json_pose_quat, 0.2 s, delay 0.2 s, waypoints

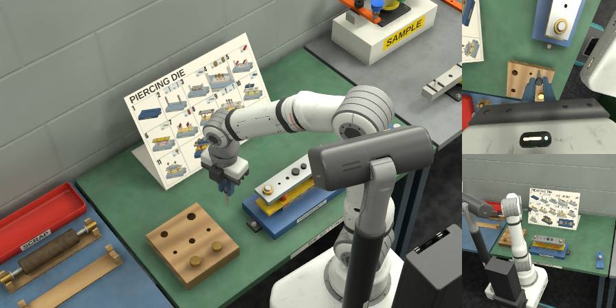R 385 168 202, 0 1 -100, -93 -38 0, 15. Base. Camera -519 673 1556, 56 -33 -76, -55 -83 -5
{"arm": {"position": [0.385, 0.168, 0.202], "rotation": [0.003, -0.829, 0.559, 0.002], "gripper": 0.015}, "base": [0.000, 0.000, 0.000]}

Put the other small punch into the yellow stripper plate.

{"arm": {"position": [0.382, 0.109, 0.223], "rotation": [0.000, -0.819, 0.573, -0.004], "gripper": 0.009}}
